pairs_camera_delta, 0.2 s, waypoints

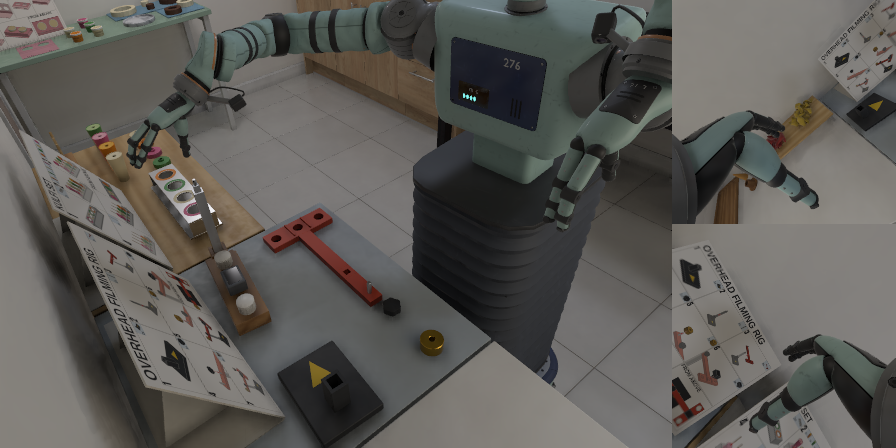R -312 -121 852, -27 80 53, -64 26 -73, 81, tips 13 -10 103, 20 89 104, 5 89 105. L 249 -30 473, 9 76 64, 76 -47 45, 81, tips 13 10 103, 20 -89 104, 5 -90 105. Base. Camera 761, -9 -76 -64

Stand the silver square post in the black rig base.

R: position x=+7 y=-2 z=+49 rotation rx=+2.9 ry=+16.9 rz=-3.3 thumb thumb_x=+0 thumb_y=+0 thumb_z=+0 index index_x=+0 index_y=+0 index_z=+0 | L: position x=+0 y=+0 z=+0 index index_x=+0 index_y=+0 index_z=+0 middle middle_x=+0 middle_y=+0 middle_z=+0 | base forward=+0 left=+0 turn_left=+0.0
